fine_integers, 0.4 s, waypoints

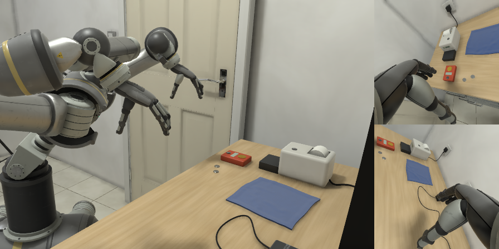R 427 -402 276, 0 0 -100, 100 0 0, 81, tips 13 -10 103, 18 89 104, 3 90 105, -11 90 102, -24 88 86. L 585 -2 260, 0 0 -100, -100 0 0, 81, tips 13 10 103, 18 -89 104, 3 -90 105, -11 -90 102, -24 -88 86. Camera 419 -1068 500, 15 94 -30, 99 -15 3
42736,-40222,27577,-22221,-22198,12,8060,1252,-1034,10329,1776,8897,10428,329,8961,10529,-1056,8989,10218,-2368,8783,8577,58488,-234,26024,22214,-22214,-8,8060,1264,1031,10331,1772,-8903,10426,336,-8953,10525,-1053,-9010,10210,-2358,-8791,8572

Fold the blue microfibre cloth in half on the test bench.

45922,-39862,26469,-22882,-21510,15,7660,1252,-334,10429,1776,8198,10528,330,8261,10529,-1056,8289,10218,-2368,8283,8877,58488,-234,26024,22214,-22214,-8,8060,1264,1031,10331,1772,-8903,10426,336,-8953,10525,-1053,-9010,10210,-2358,-8791,8572
